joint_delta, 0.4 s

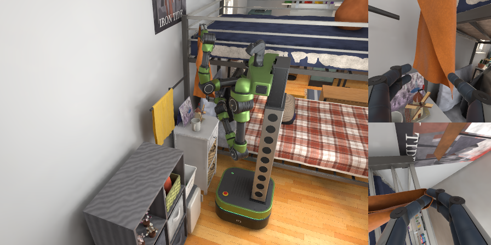R joints -38 82 106 -100 -103 -8, 487 -194 1570, 45 -78 43, -22 37 90, 0, tips 0 -5 145, 12 3 147, -12 3 147. L joints -45 -11 144 46 -50 58, 384 -146 1047, 78 -62 3, -62 -78 2, 72, tips 0 45 146, 12 -44 147, -12 -44 147. Torso joints 468. Camera -140 1653 1985, 33 -77 -54, -93 -38 -3

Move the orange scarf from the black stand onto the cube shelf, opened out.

R501500501499500501500t500532477i500473484m500473484 L498502499505501494501t500500500i500500500m500499500
